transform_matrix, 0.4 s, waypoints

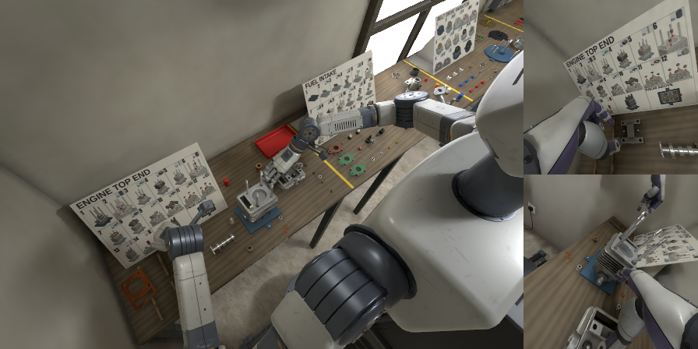R 475 -34 92, 0 0 -100, -2 100 0, 96, tips 14 -28 114, 21 121 115, 4 122 115, -13 123 112, -28 118 91. L 432 401 194, -2 -6 -100, -90 -44 4, 14, tips 15 -26 124, 15 -67 125, 7 -44 74, -9 -41 66, -22 -39 60. Base. Camera 88 344 950, 44 -31 -84, -58 -82 0
right matrix: -1.000 -0.017 0.002 0.475 -0.017 1.000 -0.001 -0.034 -0.002 -0.001 -1.000 0.092; gripper: 0.096; thumb: 0.014 -0.028 0.114; index: 0.021 0.121 0.115; middle: 0.004 0.122 0.115; ring: -0.013 0.123 0.112; little: -0.028 0.118 0.091
left matrix: 0.440 -0.898 -0.018 0.432 -0.897 -0.439 -0.055 0.401 0.041 0.041 -0.998 0.194; gripper: 0.014; thumb: 0.015 -0.026 0.124; index: 0.015 -0.067 0.125; middle: 0.007 -0.044 0.074; ring: -0.009 -0.041 0.066; little: -0.022 -0.039 0.060
base: 0.000 0.000 0.000

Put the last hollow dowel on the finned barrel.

right matrix: -1.000 -0.017 0.001 0.475 -0.017 1.000 -0.001 -0.034 -0.001 -0.001 -1.000 0.092; thumb: 0.015 -0.028 0.114; index: 0.022 0.121 0.114; ring: -0.013 0.122 0.112; little: -0.029 0.118 0.091
left matrix: 0.797 -0.603 -0.012 0.442 -0.602 -0.794 -0.085 0.465 0.042 0.075 -0.996 0.148; thumb: 0.015 -0.027 0.124; middle: 0.007 -0.044 0.073; little: -0.021 -0.039 0.059
